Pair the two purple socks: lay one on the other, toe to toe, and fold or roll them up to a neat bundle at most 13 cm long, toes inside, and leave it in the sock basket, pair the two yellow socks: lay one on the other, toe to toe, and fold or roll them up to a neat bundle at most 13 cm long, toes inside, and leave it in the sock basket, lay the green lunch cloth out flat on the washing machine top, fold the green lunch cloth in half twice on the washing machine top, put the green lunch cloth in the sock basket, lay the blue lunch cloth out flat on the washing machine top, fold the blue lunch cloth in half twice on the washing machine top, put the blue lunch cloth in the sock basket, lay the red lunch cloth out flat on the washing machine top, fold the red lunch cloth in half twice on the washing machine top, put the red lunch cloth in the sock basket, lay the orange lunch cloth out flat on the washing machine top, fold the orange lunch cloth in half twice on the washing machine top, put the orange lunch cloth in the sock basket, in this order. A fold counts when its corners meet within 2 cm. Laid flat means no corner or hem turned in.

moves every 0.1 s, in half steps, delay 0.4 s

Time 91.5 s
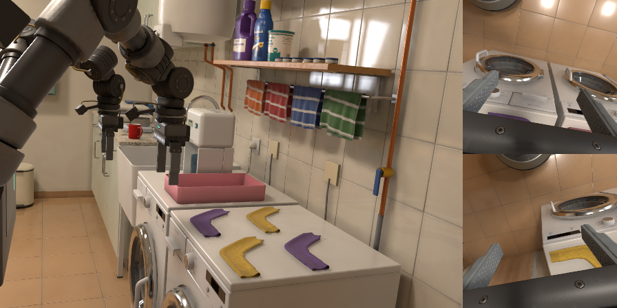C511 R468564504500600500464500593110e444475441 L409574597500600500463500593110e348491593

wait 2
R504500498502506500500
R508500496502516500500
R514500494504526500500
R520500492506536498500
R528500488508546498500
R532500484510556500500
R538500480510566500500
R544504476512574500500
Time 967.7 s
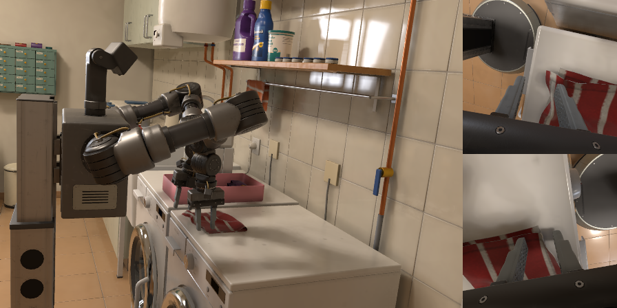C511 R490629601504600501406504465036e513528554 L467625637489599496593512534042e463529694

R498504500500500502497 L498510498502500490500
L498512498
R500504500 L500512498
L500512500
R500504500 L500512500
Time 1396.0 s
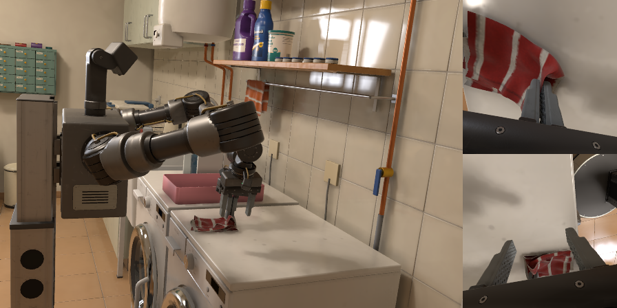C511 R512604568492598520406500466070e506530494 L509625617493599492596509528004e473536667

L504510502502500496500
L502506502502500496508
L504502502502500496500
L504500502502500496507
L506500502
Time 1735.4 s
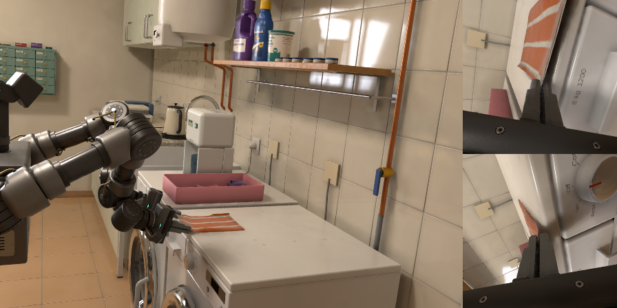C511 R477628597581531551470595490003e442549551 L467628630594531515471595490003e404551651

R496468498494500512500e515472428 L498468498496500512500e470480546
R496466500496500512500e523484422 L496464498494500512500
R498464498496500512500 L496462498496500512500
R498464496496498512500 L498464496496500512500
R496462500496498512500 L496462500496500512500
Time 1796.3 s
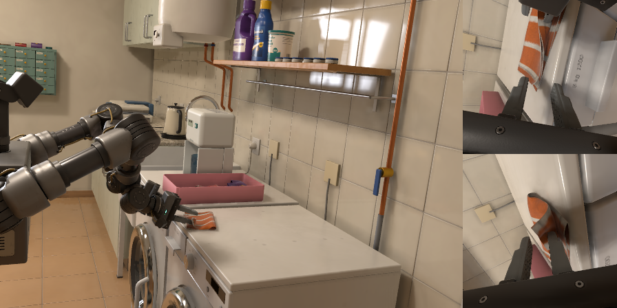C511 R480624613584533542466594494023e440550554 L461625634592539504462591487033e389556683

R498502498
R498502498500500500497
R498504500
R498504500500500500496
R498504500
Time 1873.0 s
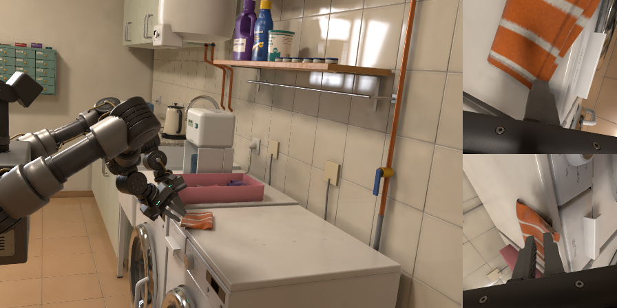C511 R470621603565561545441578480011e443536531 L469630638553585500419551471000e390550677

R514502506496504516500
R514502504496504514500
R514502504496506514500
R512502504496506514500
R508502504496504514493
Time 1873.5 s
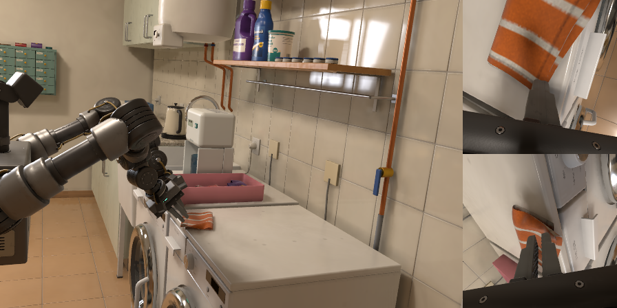C511 R474622604558571539430568479007e445538527 L470630638553585500419551471000e390550677

R506502502496502512500
R504502500498504508500
R502504498498504508500
R500506500498504506500
R500506500498504506500
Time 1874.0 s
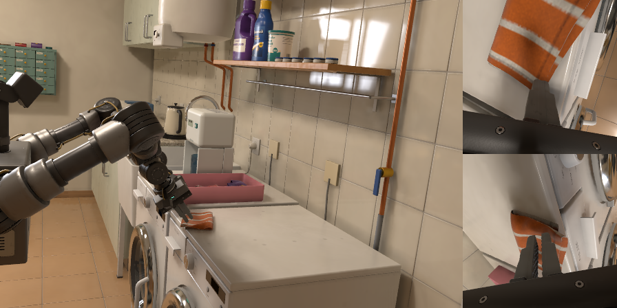C511 R477623605550579534421558480007e447539527 L469630638553585500419551471000e390550677

R500510500498502506500
R498512498500502506500
R500512498500502504500
R500510498500502504500
R500510500e498500506
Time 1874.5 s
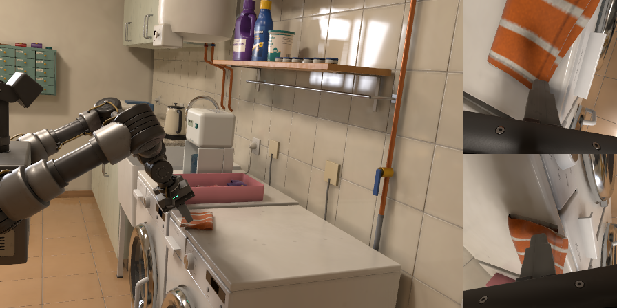C511 R477624605546583532417553482000e447540528 L469630638553585500419551471000e390550677

R498508500e498498506
R498506500
R500506498
R500508498
R500508498 L500502500
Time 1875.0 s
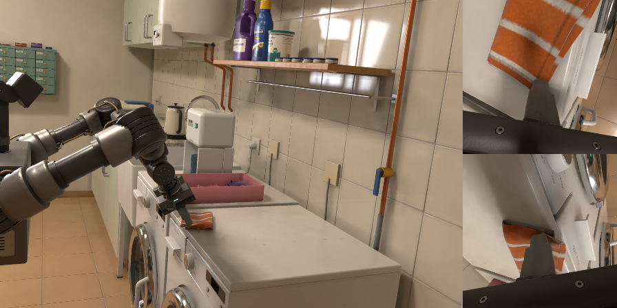C511 R477627605543585531415550483000e448542528 L469630638553585500419551471000e390550677

R498506500
R498504500
R498504500
R500504498
R500504500
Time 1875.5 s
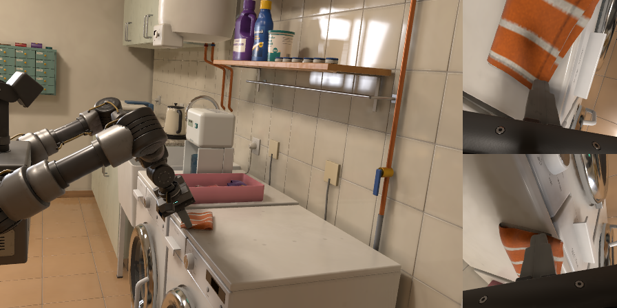C511 R477629605544585531415550483000e448542529 L470630638553585500419551471000e390550677

hold
R500504500
hold
hold
hold
hold
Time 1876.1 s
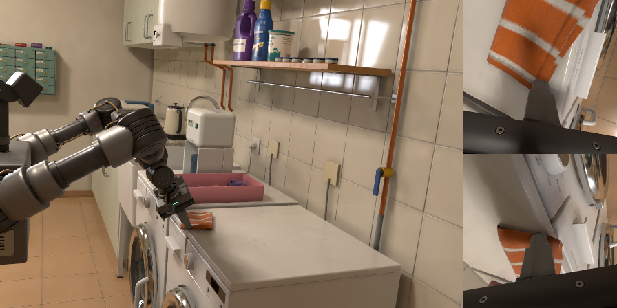C511 R477629605544584531415550483000e448543529 L469630638553585500419551471000e390550677

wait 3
L500502500
hold
hold
R502504500 L500502498500498502500
R504504500498496500500 L500502498500496502500
R506504498498494500500 L498502496500494500500
R508504498500492502500 L498502496498492500500
R510504498500490502500 L498502494498490500500
R512504498500490500500 L498502494500490502500
R512504498500490500500 L498502494500492502500
R512504500500492500500 L498502494500492500500
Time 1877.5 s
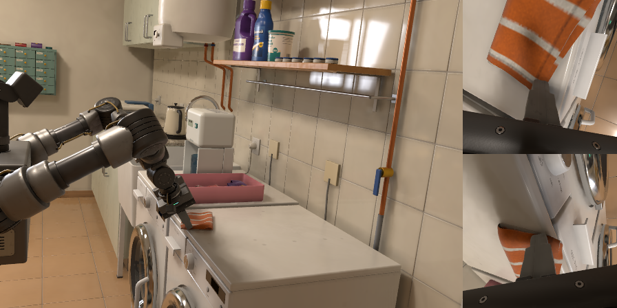C511 R477629605543585532416550480000e449543527 L469630638553585502420551468000e391550676

R512504500500492500500 L500502496498490500500
R510504500500492500500 L498502496498490500500
R510504500500490500500 L500502496500492500500
R510504500500490500500 L498502494500492500500
R510504500500490500500 L498502494500492502500
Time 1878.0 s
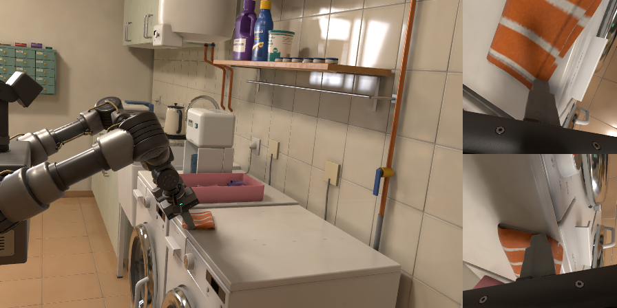C511 R480629605540585535418550473000e451544525 L469630637552585506422551462000e392549674

R510504500500492500500 L498502494498490502500
R510504500498492500500 L500502494498490500500
R510504500498492500500 L500502496500492500500
R508504500500492500500 L500502496500494500500
R506504500 L500502496
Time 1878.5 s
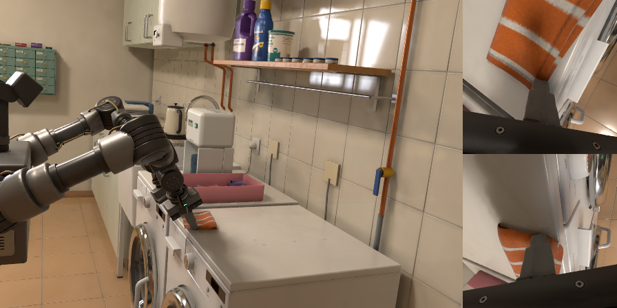C511 R482629605537584539420550466000e452546521 L468630636551585511426550455000e394548670

R504504500500496500500 L500502496498496500500
hold
hold
R502500500 L500498498
R502496500 L500494498
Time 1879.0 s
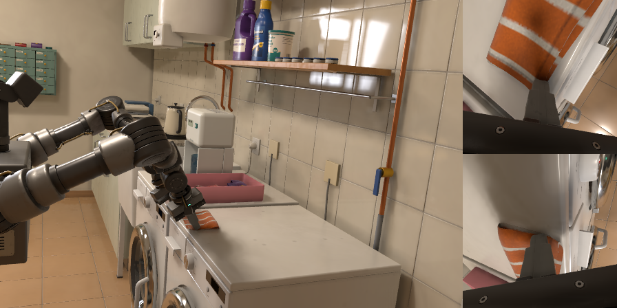C511 R483629605535584541423550462000e453547520 L468630635551585514429550451000e395548668

R502490500 L500488500
R502484500 L500482502
R500480500 L500480500
R500480500 L500480500
R500482500 L500482500
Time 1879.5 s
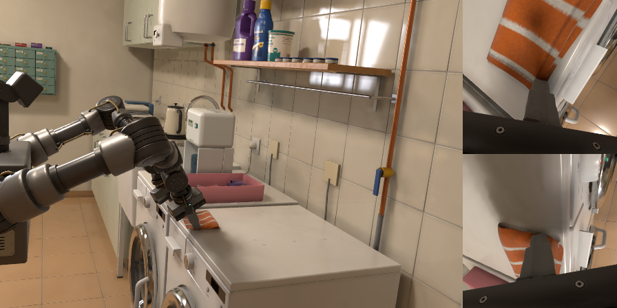C511 R483629605534585541423550461000e453546520 L468629635551585513429550451000e395547668

R500484500500500500510e492486500 L500484500502500500510
R498486500500502498506 L498488500502502498506
R494490498502502496507 L498490500502506496507
R492492498504504492500 L496490502504508492500
R490492498506506486500 L496490502506512486504
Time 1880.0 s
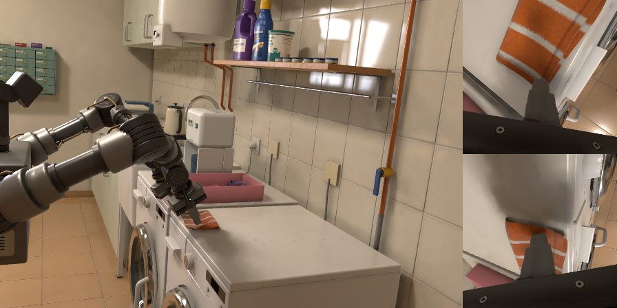C511 R484624605535585541423550461000e451544519 L468624635551585514429550451000e393545668

R486490496508508482505 L492490500508516484500
R482490496508508482500 L492490502510516482503e482492518
R482492496508508480500 L492490502510516480500e482492518
R484494496508508480504 L492492502510518480503
R486494496508508482500 L494494502508516482500
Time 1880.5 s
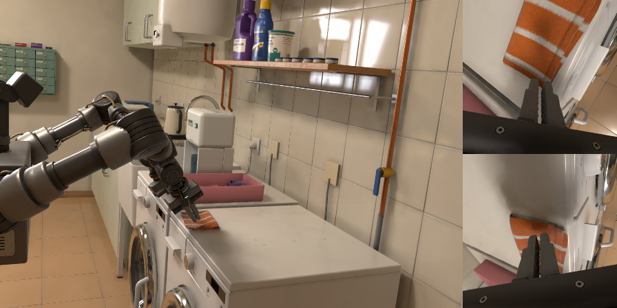C511 R481622604544579542426558467008e450541519 L467622635559580512430558459006e390544671

R488494496506506484500 L494494502508514486500
R490496498504504488500 L496496500506510490500
R492498498504504492500 L496496500504508492500
R496498498
R498500498500500500503 L500500500500502498503
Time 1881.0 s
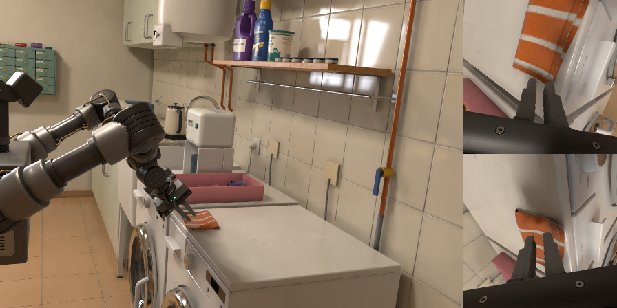C511 R478620604558568544434572476012e447538522 L465620636572569509435572474012e387543676

L500500500500500500500
R500500500500500500500
hold
R500500500500500500503
R500500500
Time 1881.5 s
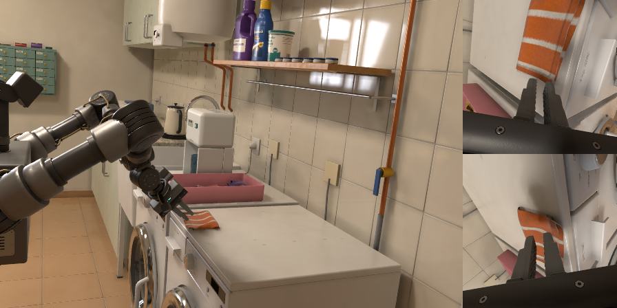C511 R477619603561566544437574478012e447538523 L465619636575566508437574478015e386544678

hold
hold
hold
hold
R500498500500500500511 L500500500500500500509
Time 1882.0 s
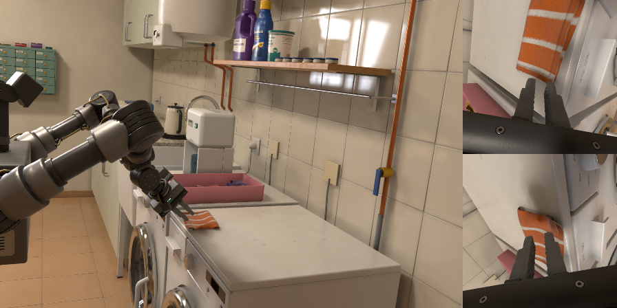C511 R477619603561566544437574478015e447538523 L465619636575566508437574477015e386544678

hold
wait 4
R500498500500500500512 L500500500500500500510
R500496500 L500498500
R500494500500500500512 L500498500500500500509
hold
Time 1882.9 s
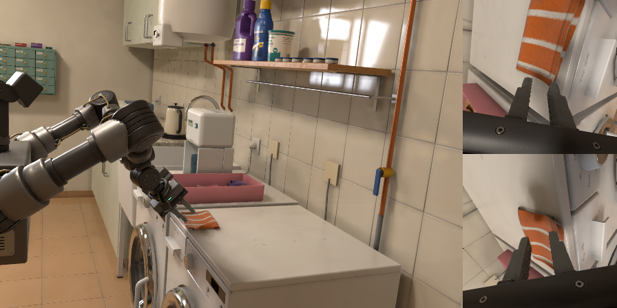C511 R477619603561566544437574478026e447538523 L465619636575566508437574477024e386544678

R500496500500500500512 L500498500500500500510
R500496500
hold
hold
hold
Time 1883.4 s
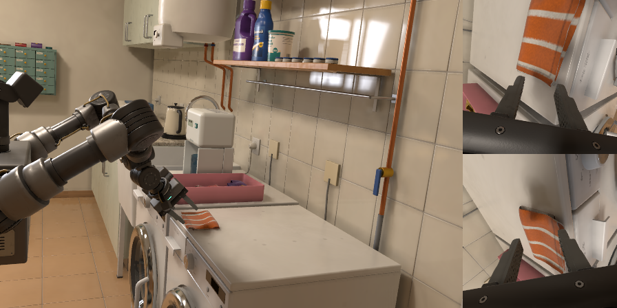C511 R477618603561566544437574478057e446537523 L465619636575566508437574477050e385544678

hold
R502500500500500500490 L502500498500500502492
R504502502498500502481e496496502 L506500498500500502484
R510504506498500506500 L512502498498500506500
R514504508498500508487 L516504496496500508492
R516506510496500510500 L520504496496500510500
R518508510496500510490 L522506496496500510492
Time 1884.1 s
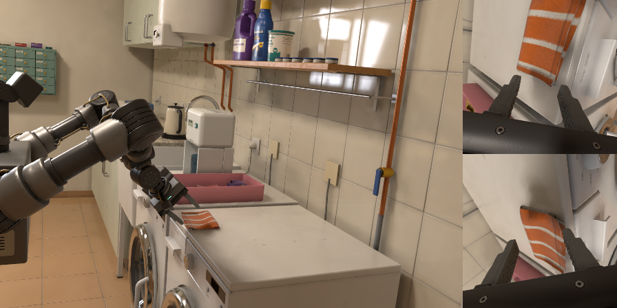C511 R477618603561566544437574478061e446537523 L465619636575566508437574477052e385544678

R518508512496500512500 L524506496496500512500
R518510510496500512491 L524506498496500512493
R516508508496500512500 L520504498496500512500
R512508506496500510496 L516506500496500510496
R510508506496500510500 L512506502496500510500
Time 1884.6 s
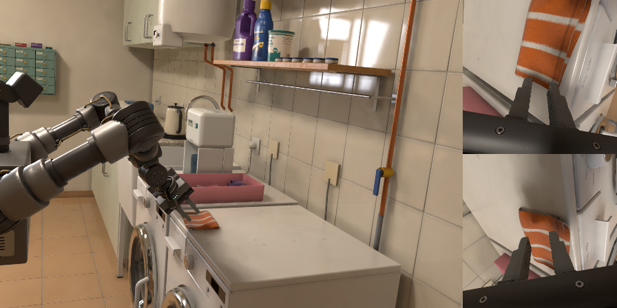C511 R480619605557571542432569476023e447539523 L469620635570571506432569475021e387545676

R508510504496500510500 L510508502496500508500
R508508504498500510500 L508508502496500508500
R506508502498500510496 L508508502498500510497
R506508502496500510500 L508508504498500510500
R506510500496500508495 L506510502498500508495
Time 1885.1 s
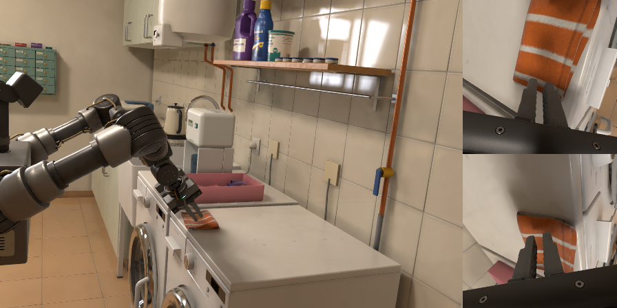C511 R484622608548578539425560474010e449542524 L474622635562579503425560473010e391547674

R504512502498500506500 L504512502496500506500
R502512502498500504500 L502510502498500506500
R502510500498500504500 L500510500
R500510500 L500510500500500502500
R500510498500500502500 L500512500498500502500
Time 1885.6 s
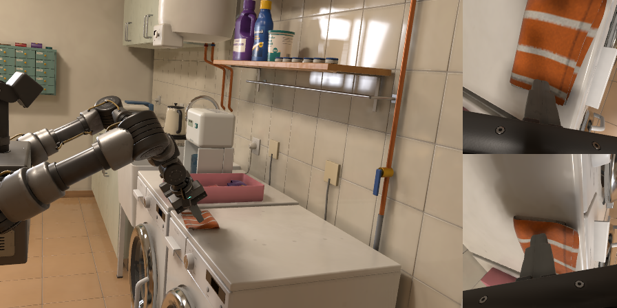C511 R486624608542583537420553472000e450544525 L476624636555583501420553472000e393549673

R498512500 L500512500
R500512500500500502500 L500512500
R500510500 L500512500
R500508500 L500510500
R500506500 L500506500
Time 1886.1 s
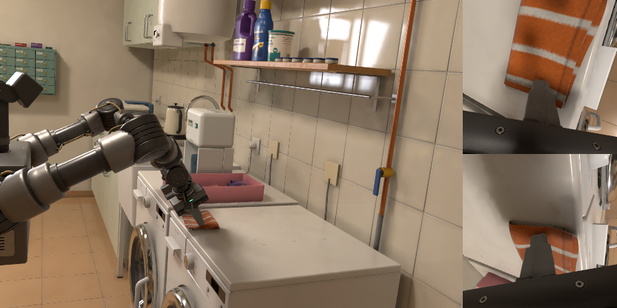C511 R486627608540584536419551472000e451546526 L476627636553585500419551471000e394551673

R500506500 L500508500500500502500
R500506500 L500508500
R498506498e496496504 L498508498
R496506498 L496508498
R492506498 L490508496
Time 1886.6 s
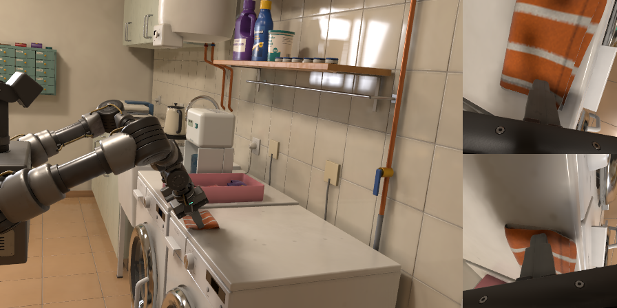C511 R486629608539584537418550472000e452547526 L476629636553585500419551471000e394552673

R488506496 L486508496
R486506494 L484508494
R482506494 L482508494
R482506494 L480508494
R480506492 L478508494
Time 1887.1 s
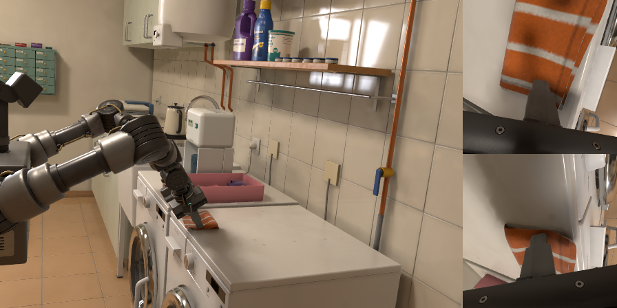C511 R485629608539584537419551472000e451547526 L476629636553585500419551471000e394552673

R482506492 L480508494
R482506494 L480508494e496492500
R484506494 L482508494
R486506494 L484508496
R490506496 L488508496
